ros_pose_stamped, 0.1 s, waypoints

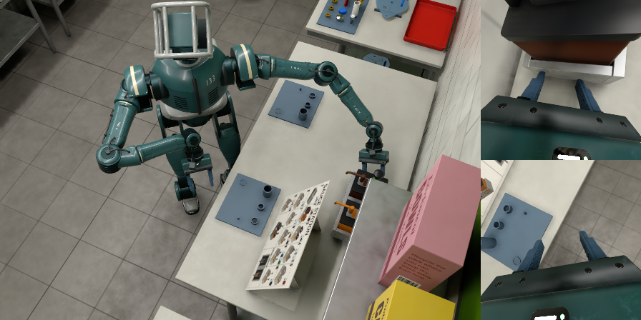R 405 -58 126, 53 0 -85, 1 -100 1, 70. L 516 640 42, 66 -13 -74, -57 -72 -39, 60. Base. Camera 1237 -88 1679, -50 11 -86, 25 97 -2
right_pose: {position: {x: 0.4053, y: -0.0575, z: 0.1261}, orientation: {x: 0.961, y: 0.005, z: 0.276, w: 0.002}}
right_gripper: {position: 0.0699}
left_pose: {position: {x: 0.5162, y: 0.6399, z: 0.0417}, orientation: {x: -0.857, y: 0.367, z: -0.354, w: 0.078}}
left_gripper: {position: 0.0597}
base: {forward: 0.0000, left: 0.0000, turn_left: 0.000}

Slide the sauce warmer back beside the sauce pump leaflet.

right_pose: {position: {x: 0.4066, y: -0.0579, z: 0.1246}, orientation: {x: 0.961, y: 0.003, z: 0.276, w: 0.000}}
left_pose: {position: {x: 0.5411, y: 0.6169, z: 0.0429}, orientation: {x: -0.850, y: 0.367, z: -0.370, w: 0.072}}
